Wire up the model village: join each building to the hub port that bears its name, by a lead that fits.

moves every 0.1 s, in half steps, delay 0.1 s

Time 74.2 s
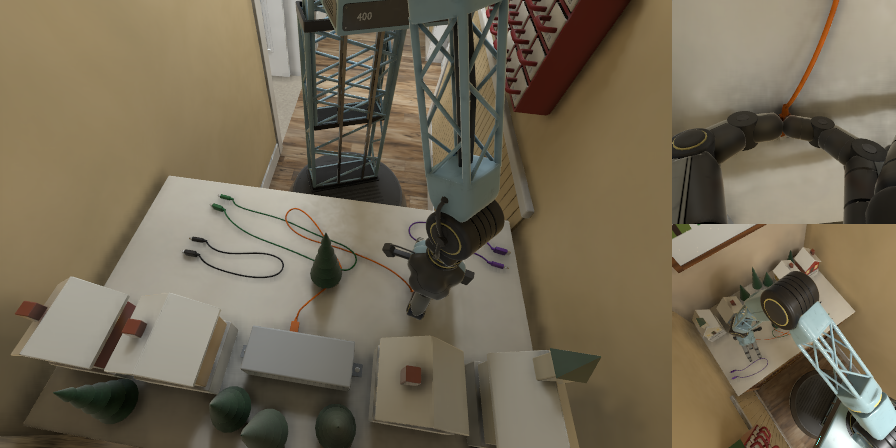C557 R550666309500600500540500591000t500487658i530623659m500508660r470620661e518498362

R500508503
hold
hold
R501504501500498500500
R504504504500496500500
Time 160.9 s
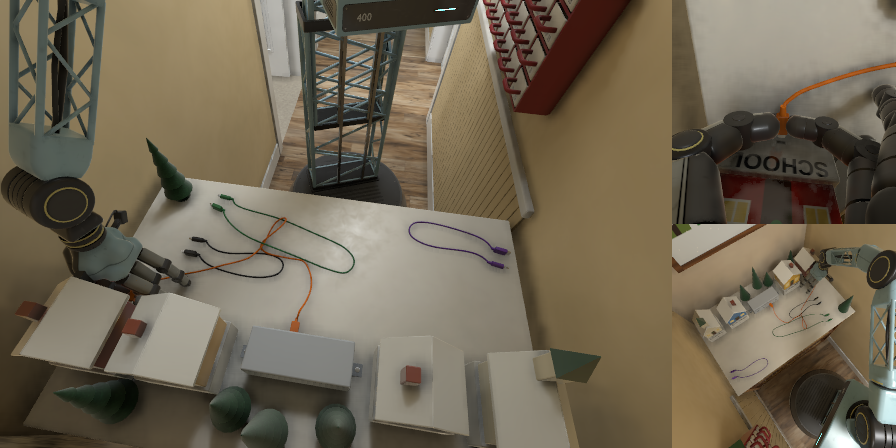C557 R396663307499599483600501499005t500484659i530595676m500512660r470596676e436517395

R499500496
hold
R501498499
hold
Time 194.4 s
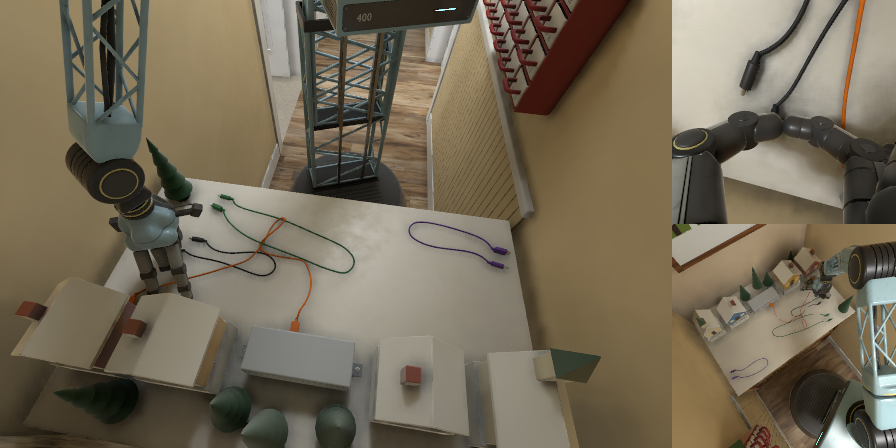C557 R411664332500600501521501402000t500487658i530620661m500508660r470618663e457501383

R500506500499500499500
R500506500
R500506500
hold
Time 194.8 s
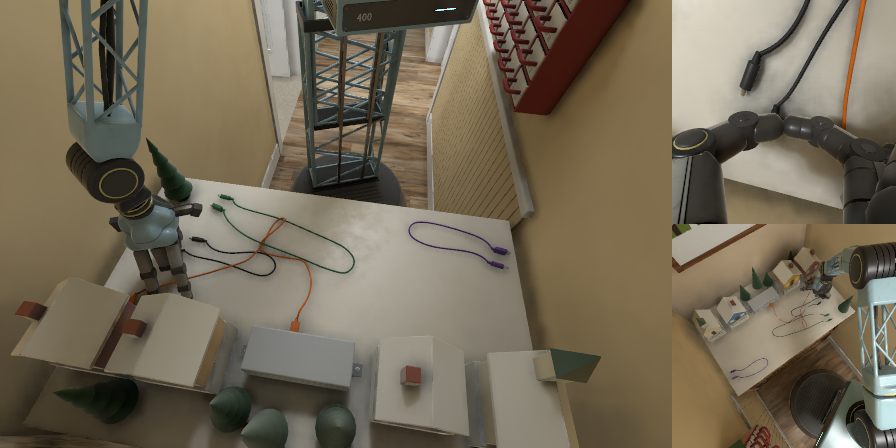C557 R411665332500600500521500402000t500488657i530620661m500508660r470618663e456501383

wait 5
R501504501
R499504507
R497504511
R497504514
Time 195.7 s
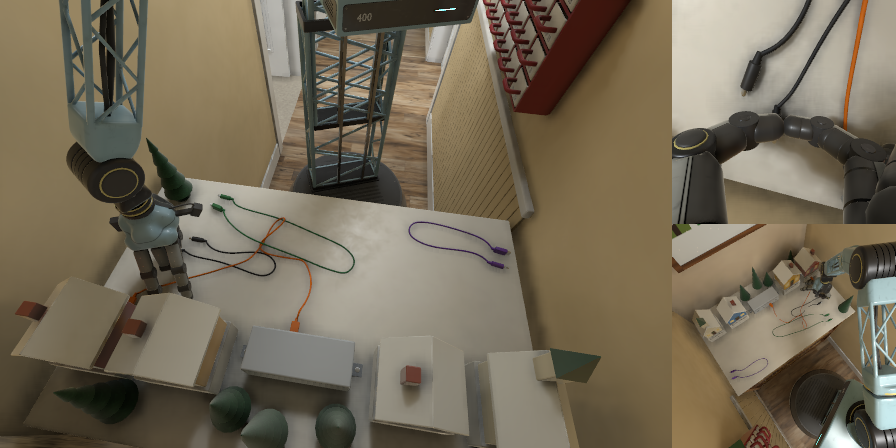C557 R411665333500600500521500402000t500489657i530620661m500508660r470618663e456501384

R500504514
R500506514
R498508516
R498510516
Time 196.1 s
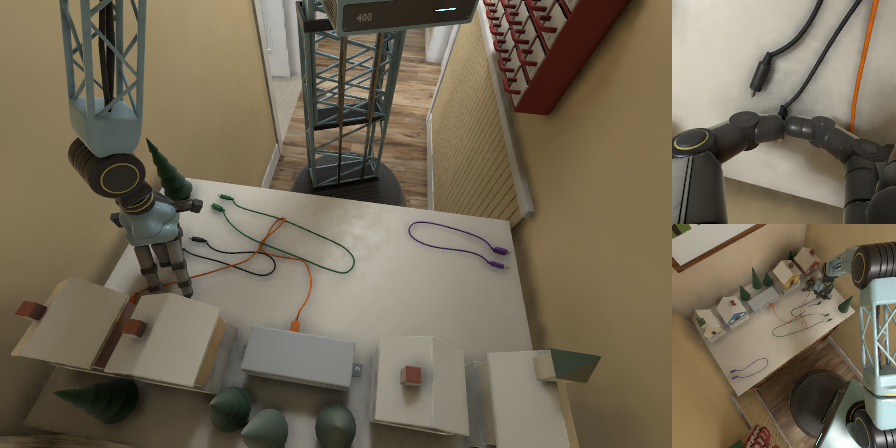C557 R411664335500600500521500402000t500489657i530620661m500509661r470618663e455500385

R500512514
R498516510
R500516503t500501500
hold
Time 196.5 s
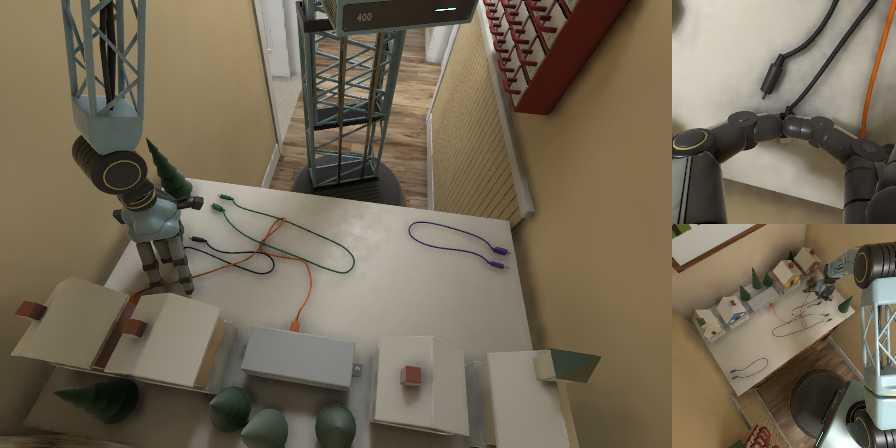C557 R410666337500600500521500402000t500487658i530620661m500508660r470618663e454500386

R499504501
hold
hold
R500504497r500505496
R501504493501502501500i500501499m500500501
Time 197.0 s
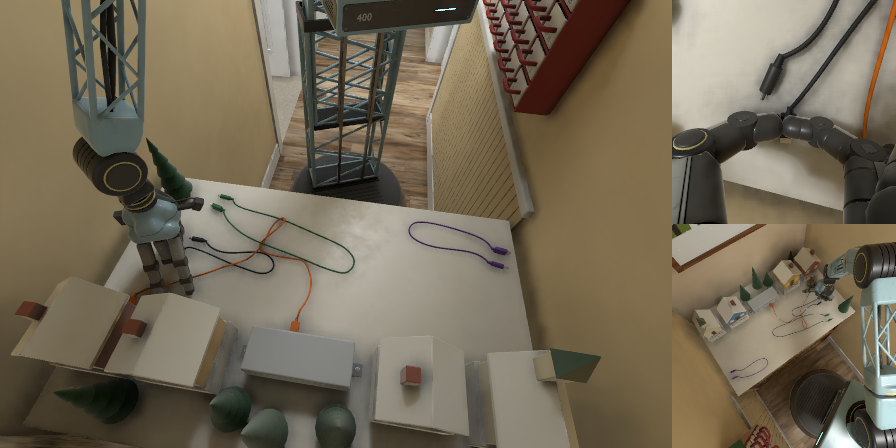C557 R410666337500600500521500402000t500487658i530620661m500507659r470618663e454501386

R503502489t500498500i500503497m500505501r500505496
R504502487504502501500t500496500i500505496m500508501r500504496
R503504489506500500500m500508501
R503504492506500500500m500507502
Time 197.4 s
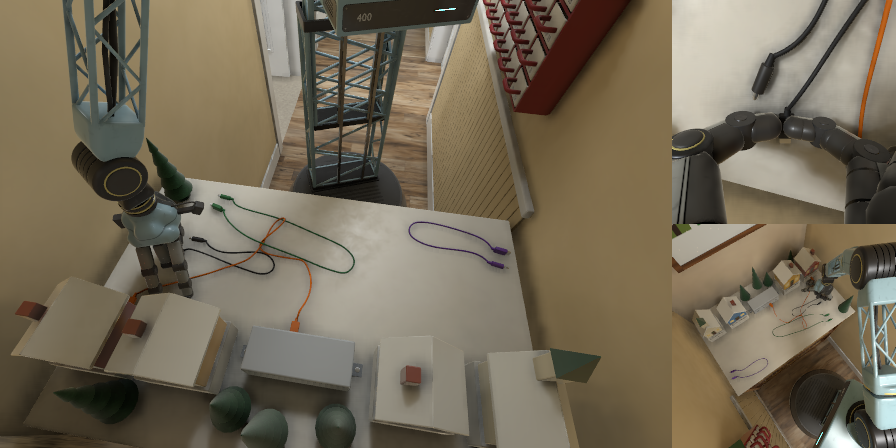C557 R410666335500600502520502402003t500485658i530624657m500511658r470623658e455502384

R501504493m500507503
R501504496
Rm500506503
hold
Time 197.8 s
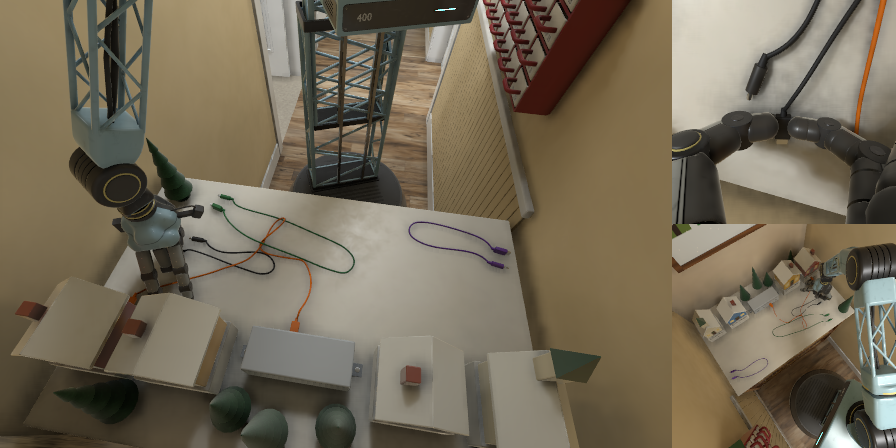C557 R411667334500600503520503402008t500482658i530625657m500514658r470624657e457503382

Rm500506504
hold
hold
R500500500m500504503
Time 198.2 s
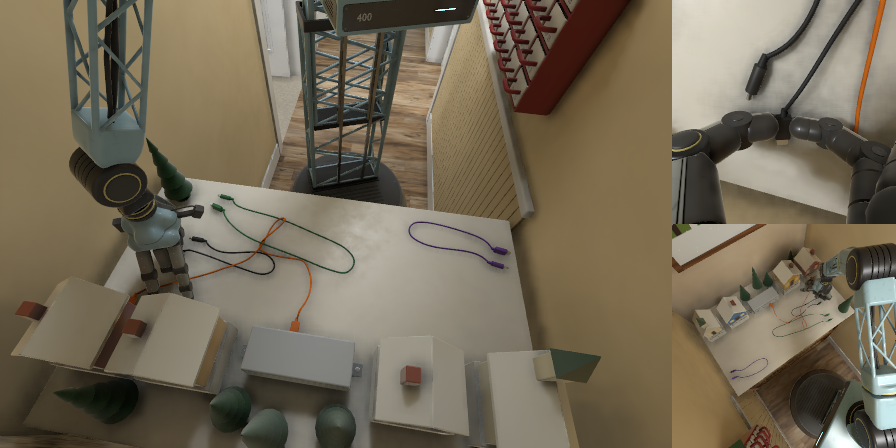C557 R411667334500600503520503402010t500482658i530625657m500515658r470624657e457503382

Ri500498501m500501502r500498502
Ri500498502r500497503
Ri500498502m500498499
Ri500497502r500498502
